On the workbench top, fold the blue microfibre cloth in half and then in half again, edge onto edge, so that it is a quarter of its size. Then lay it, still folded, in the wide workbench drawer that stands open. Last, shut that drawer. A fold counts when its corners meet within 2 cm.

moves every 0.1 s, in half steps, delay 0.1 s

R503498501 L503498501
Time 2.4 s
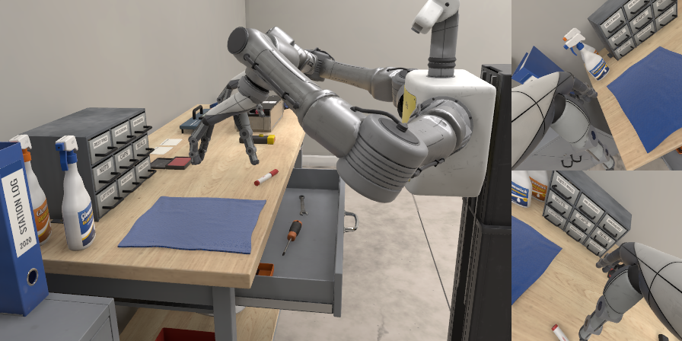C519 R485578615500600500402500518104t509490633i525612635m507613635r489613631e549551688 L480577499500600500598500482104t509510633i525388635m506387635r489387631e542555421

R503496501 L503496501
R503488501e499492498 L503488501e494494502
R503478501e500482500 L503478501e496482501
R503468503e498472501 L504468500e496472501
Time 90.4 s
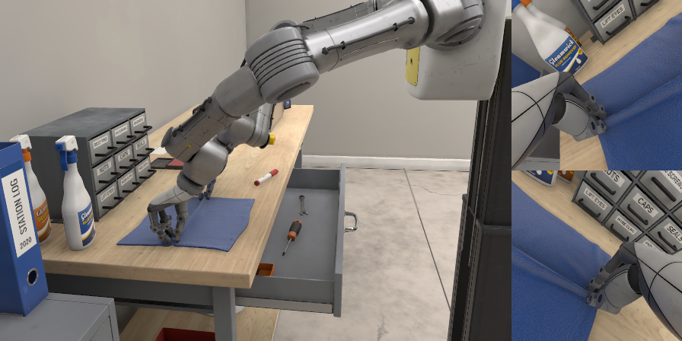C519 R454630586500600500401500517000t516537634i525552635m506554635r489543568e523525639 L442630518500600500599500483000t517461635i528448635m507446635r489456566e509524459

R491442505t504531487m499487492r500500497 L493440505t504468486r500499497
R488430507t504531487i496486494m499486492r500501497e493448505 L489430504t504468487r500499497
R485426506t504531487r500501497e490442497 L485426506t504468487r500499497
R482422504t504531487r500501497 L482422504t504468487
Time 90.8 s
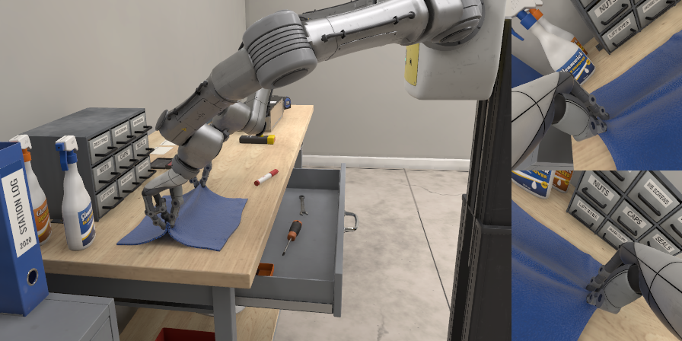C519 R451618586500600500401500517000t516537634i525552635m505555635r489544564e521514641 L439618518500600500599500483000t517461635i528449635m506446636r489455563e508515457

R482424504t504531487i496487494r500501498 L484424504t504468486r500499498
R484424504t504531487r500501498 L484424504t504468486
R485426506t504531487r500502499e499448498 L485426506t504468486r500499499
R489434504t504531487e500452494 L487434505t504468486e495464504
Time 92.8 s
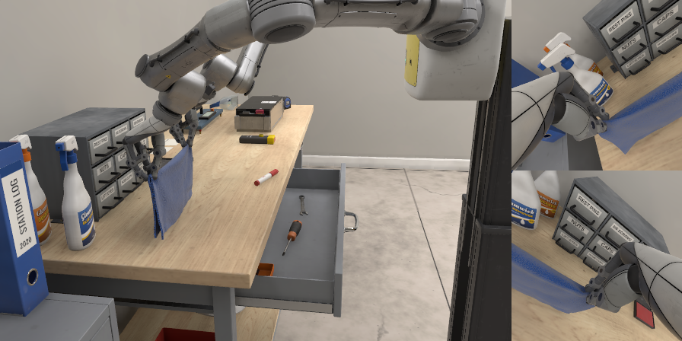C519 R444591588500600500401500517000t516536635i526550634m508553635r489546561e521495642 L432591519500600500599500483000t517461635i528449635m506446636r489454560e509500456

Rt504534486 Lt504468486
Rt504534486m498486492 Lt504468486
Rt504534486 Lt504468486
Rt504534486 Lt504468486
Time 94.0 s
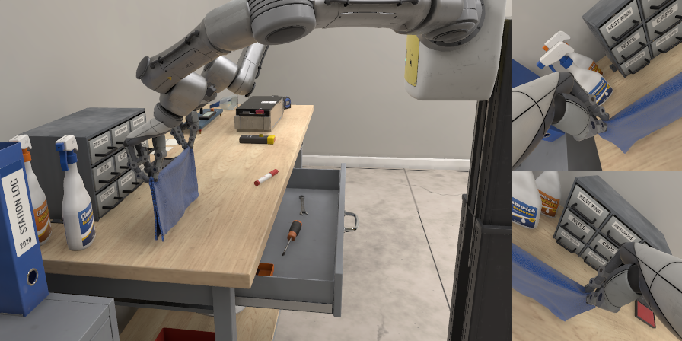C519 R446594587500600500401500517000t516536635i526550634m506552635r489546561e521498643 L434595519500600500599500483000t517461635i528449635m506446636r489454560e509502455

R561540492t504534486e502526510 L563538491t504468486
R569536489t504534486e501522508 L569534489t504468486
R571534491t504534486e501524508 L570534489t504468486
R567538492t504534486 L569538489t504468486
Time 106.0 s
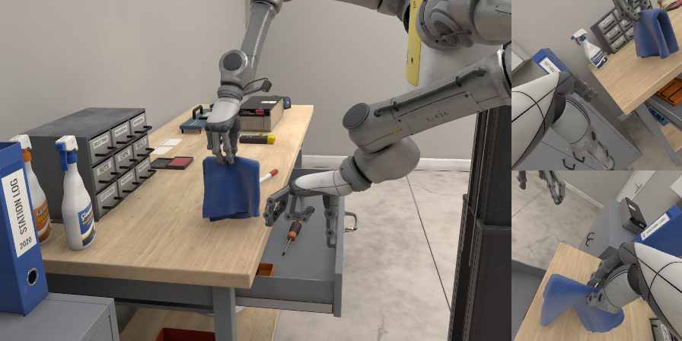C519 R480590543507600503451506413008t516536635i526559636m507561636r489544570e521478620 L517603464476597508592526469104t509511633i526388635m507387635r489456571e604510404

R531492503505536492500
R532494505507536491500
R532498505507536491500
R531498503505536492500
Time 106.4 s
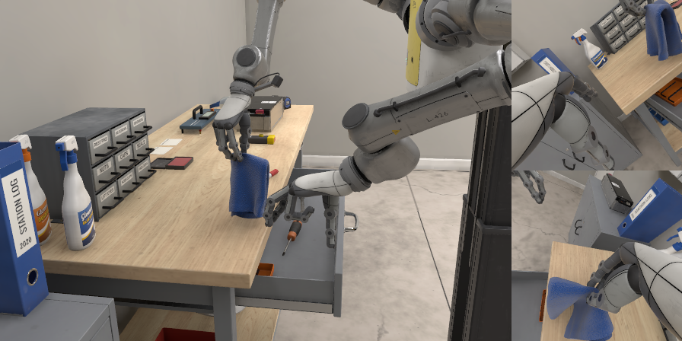C519 R487588543515599504431513429008t516536635i526559636m507561635r489544570e523470613 L517603465476597508592526469104t509511633i526388635m507387635r489456571e604510404

R531500503505536492500
R529500504505536492500
R529500504507534491500
R530500506507534491500e512480459
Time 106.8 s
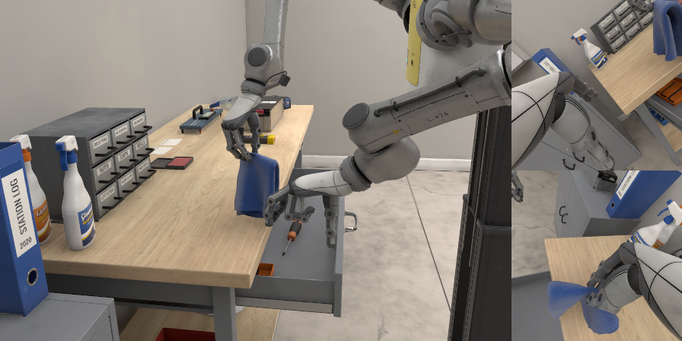C519 R493589544522597503416521451008t516536635i526559636m507561635r489544570e526465605 L517603465476597508592526469104t509511633i526388635m507387635r489456571e604510404

R530500506508536493500e508488471
R532500505506536493500e508492476
R532502505506536493500e506494476
R532502505507536491500e504500482
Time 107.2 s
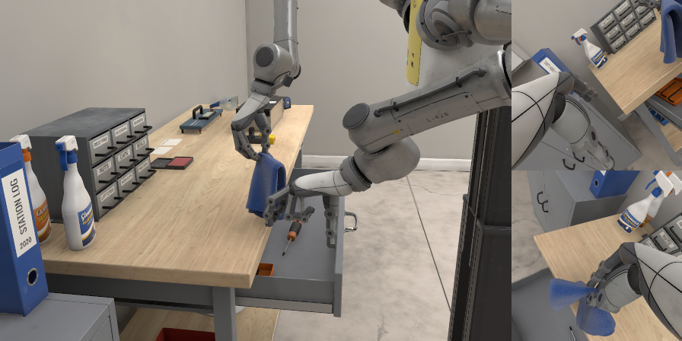C519 R499589544528596500407528475008t516536635i526559636m507561635r489544570e527463602 L517603464476597508592526469104t509511633i526388635m507387635r489456571e604510404

R532500505507536491500e500504487
R532502505505534492500e498508494
R527500505506532493500e493514505
R524500506506528493500e491520510
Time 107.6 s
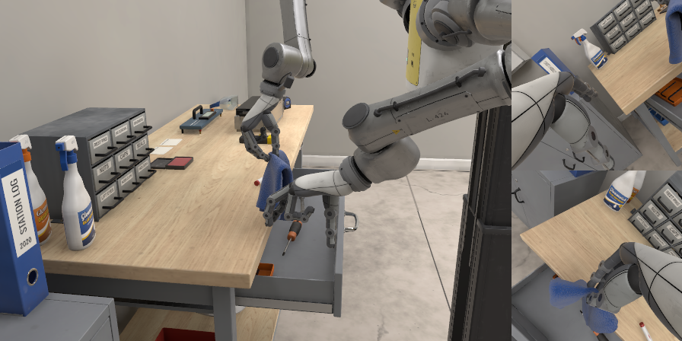C519 R505590545534594496406534501008t516536635i526559636m507561635r489544570e526465603 L517603464476597508592526469104t509511633i526388635m507387635r489456571e604510404

R519500506504520494500e492518507
R516500503502514495500e493516505
R511498500501508497500
R505498502
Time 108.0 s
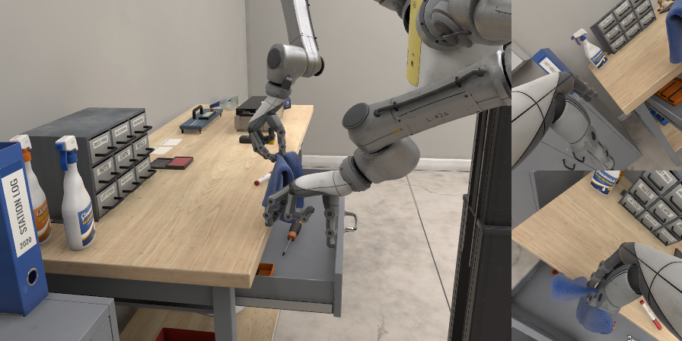C519 R508590545537593494409538516007t516536635i526559636m507561635r489544570e525467605 L517603465476597508592526469104t509511633i526388635m507387635r489456571e604510404

hold
hold
hold
hold
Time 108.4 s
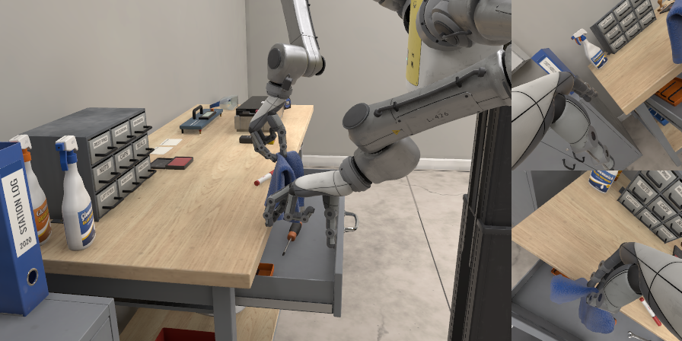C519 R509590545537593494409538516007t516536635i526559636m507561635r489544570e525467605 L517603464476597508592526469104t509511633i526388635m507387635r489456571e604510404

R501498502
hold
hold
hold
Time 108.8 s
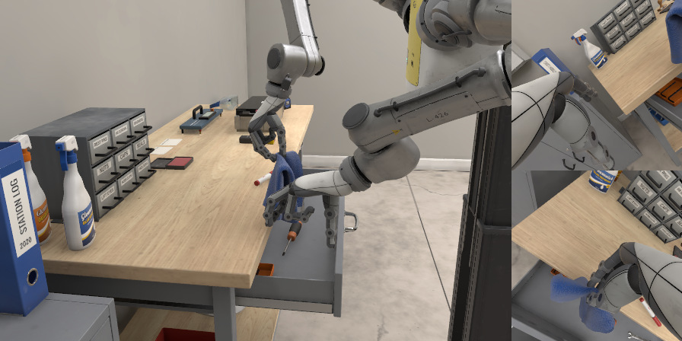C519 R508590545537593494409538516007t516536635i526559636m507561635r489544570e525467605 L517603465476597508592526469104t509511633i526388635m507387635r489456571e604510404

hold
hold
hold
hold
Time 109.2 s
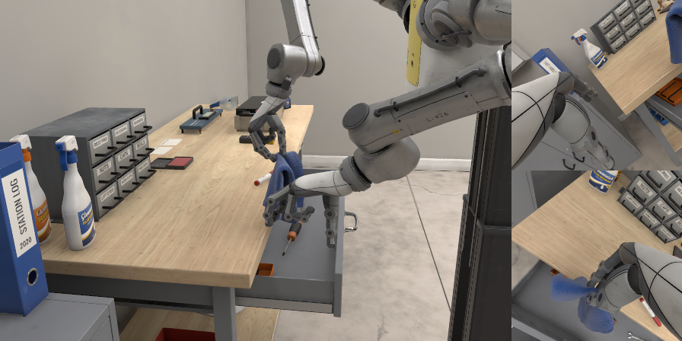C519 R508590545537593494409538516007t516536635i526559636m507561635r489544570e525467605 L517603465476597508592526469104t509511633i526388635m507387635r489456571e604510404

hold
hold
hold
hold
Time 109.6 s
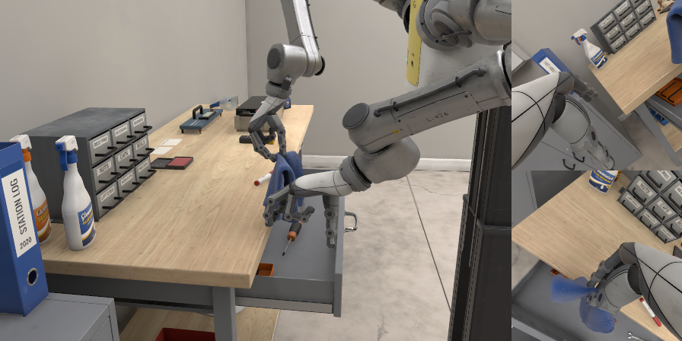C519 R508590545537593494409538516007t516536635i526559636m507561635r489544570e525467605 L517603464476597508592526469104t509511633i526388635m507387635r489456571e604510404

hold
hold
hold
hold
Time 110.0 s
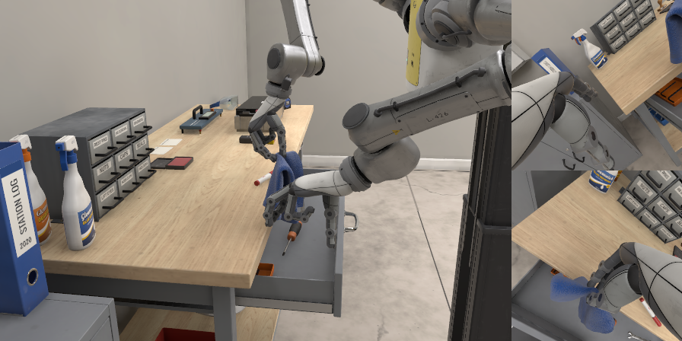C519 R508590545537593494409538516007t516536635i526559636m507561635r489544570e525467605 L517603465476597508592526469104t509511633i526388635m507387635r489456571e604510404

hold
hold
hold
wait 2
R505516502e488530509
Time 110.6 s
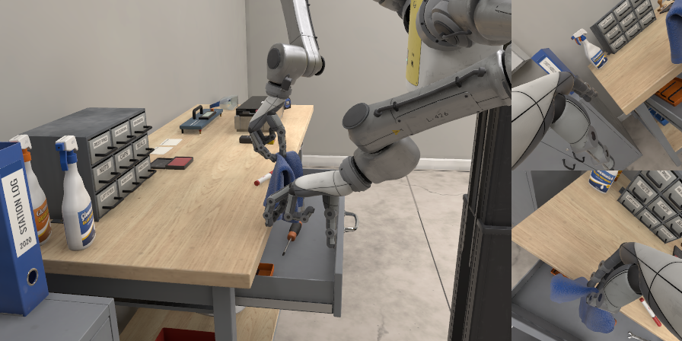C519 R508590545537593494409538516007t516536635i526559636m507561635r489544570e525467605 L517603465476597508592526469104t509511633i526388635m507387635r489456571e604510404

R505534502e479556523
R503550503e473584529
R497560503e477584524
R485562506e482582515
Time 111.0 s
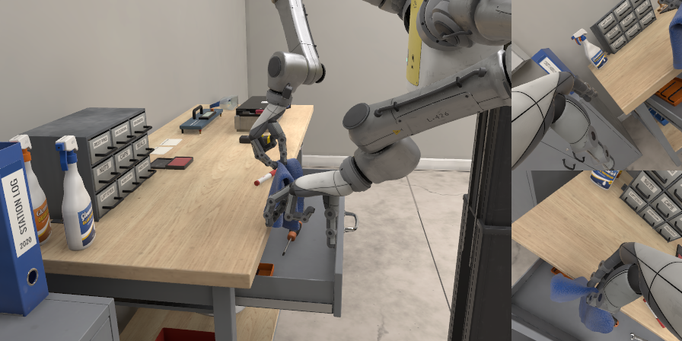C519 R508598546537593494409538516007t516536635i526559636m507561635r489544570e520482610 L517603465476597508592526469104t509511633i526388635m507387635r489456571e604510404

R472556506e486580520
R462548508e490570519
R453542511e495552508
R448536511e497546503
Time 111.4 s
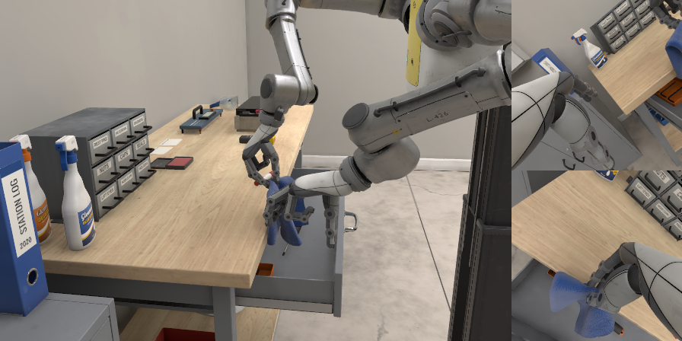C519 R501610547538592494409538516007t516536635i526559636m507561635r489544570e518496613 L517603464476597508592526469104t509511633i526388635m507387635r489456571e604510404

R447534511e497560514
R445532512e500556511
R444530515
R443526513
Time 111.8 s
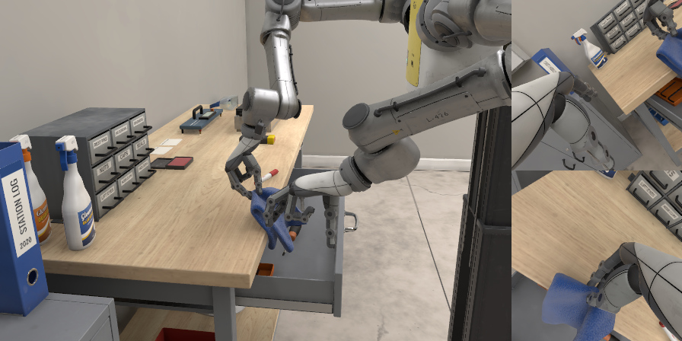C519 R489617549538592494409538515007t516536635i526559636m507561635r489544570e518506615 L517603465476597508592526469104t509511633i526388635m507387635r489456571e604510404

R443526513
R440522512
R441522513
R451518512
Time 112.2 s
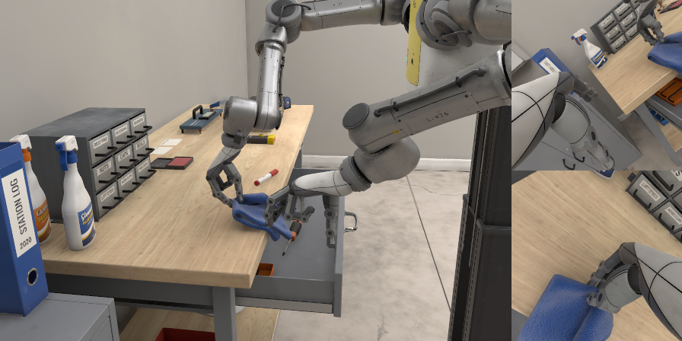C519 R476623551538592494409538515007t516536635i526559636m507561635r489544570e518514613 L517603464476597508592526469104t509511633i526388635m507387635r489456571e604510404

R463514510e505524479
R470508507
R481506505
R491504503
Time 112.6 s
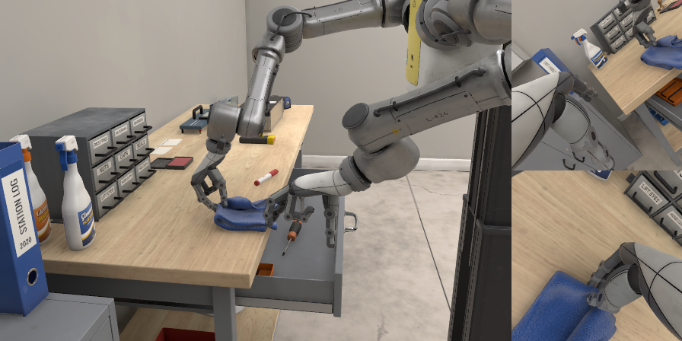C519 R468626552538592494409538515007t516536635i526559636m507561635r489544570e519518610 L517603465476597508592526469104t509511633i526388635m507387635r489456571e604510404

hold
hold
R503496503
hold
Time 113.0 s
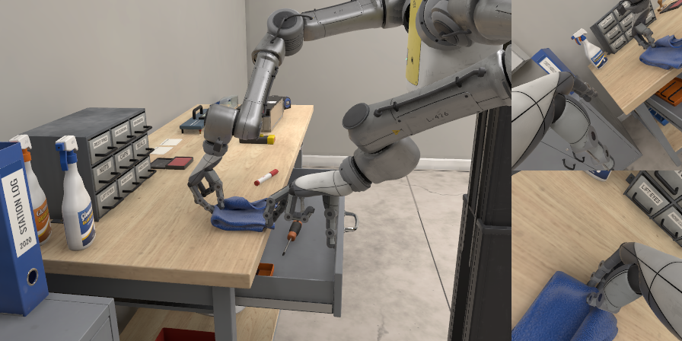C519 R467627553537593494409538515007t516536635i526559636m507561635r489544570e519518610 L517603465476597508592526469104t509511633i526388635m507387635r489456571e604510404

Lt500499500i500499500
Lt502486504i500493497m500497500r500500501
Lt507455505i501478489m500486498r500501517
Lt514419493i503462475m499468492r496473551
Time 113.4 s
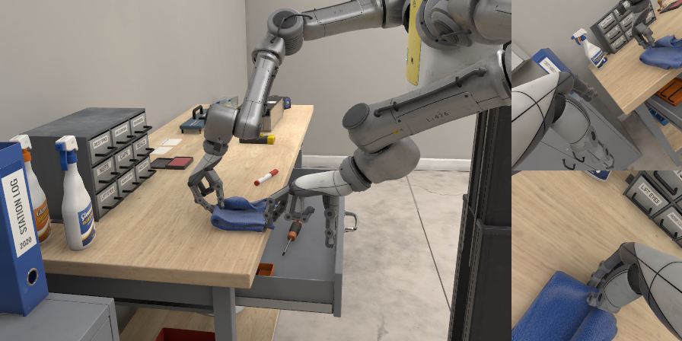C519 R467627553537593494409538515007t516536635i526559636m507561635r489544570e519518610 L517603464476597508592526469097t511496637i526383633m507383635r489457575e604510404

Lt518406471i503464474m498459483r493417551
Lt515427464m498468482r492394520
Lt509460472i501491491r496417488
Lt502490492i500496496m500490491
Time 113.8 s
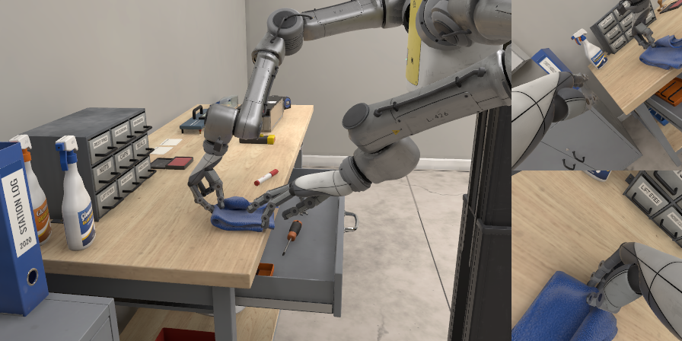C519 R467627553537593494409538515007t516536635i526559636m507561635r489544570e519518610 L517603465476597508592526469040t529401607i529349610m505341617r481358618e604510404

Lt500501500i496507506m500502502r500490491
Lt498513501i490540526m499543521r501521513
Lt496530493i490576530m500597508r504572516
Lt494546483i495588517m502603468r507602481
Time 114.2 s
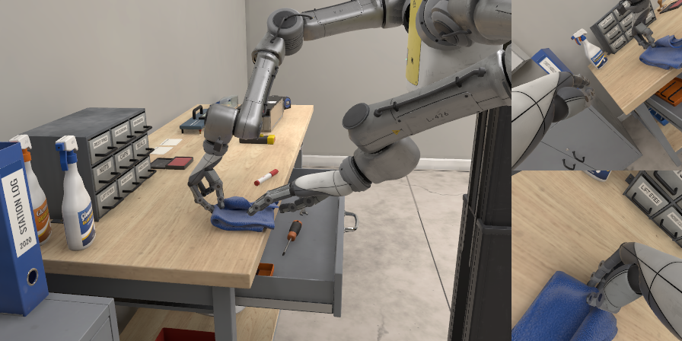C519 R467627553537593494409538516007t516536635i526559636m507561635r489544570e519518610 L517603465476597508592526469009t528409605i519384633m504384635r483376626e604510404

Lt495542482i499559503m503569446r506580450
Li502534496r504537446
Lt499508492i501512497
Lt500503498i500506498m500500496
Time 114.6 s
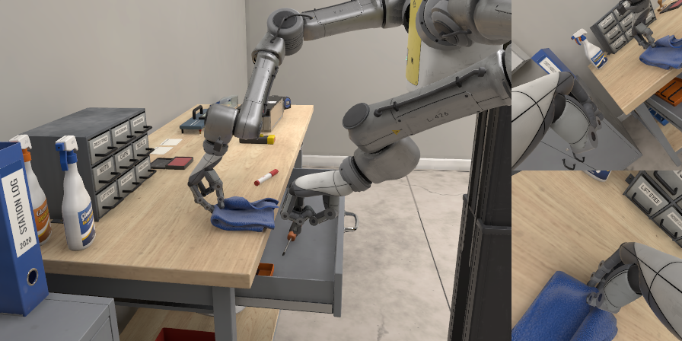C519 R467627553537593494409538515007t516536635i526559636m507561635r489544570e519518610 L517603465476597508592526469000t523451587i519447635m507453582r489457573e604510404

L502498506501502502500m500500498
L499500520501508502500r500500499e491512499
L492502537501516504500e478520499
L486506559504524505500e464532501
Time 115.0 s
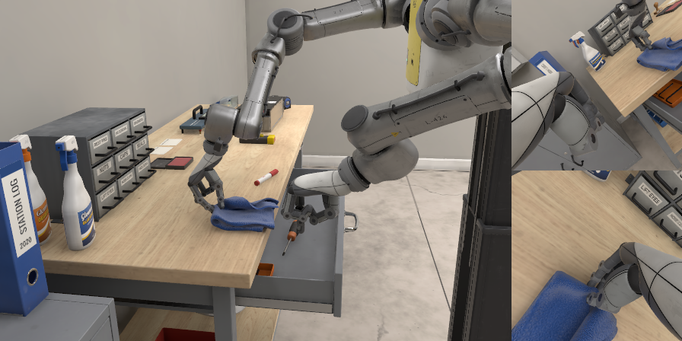C519 R467627553537593494409538516007t516536635i526559636m507561635r489544570e519518610 L516604468475596510589527464000t522452587i519450634m507453580r489457572e603513404

L479508576507532508500e446536503
L476508584509536507500e429532505
L476508586509536507500e410520510
L476508586507536508500
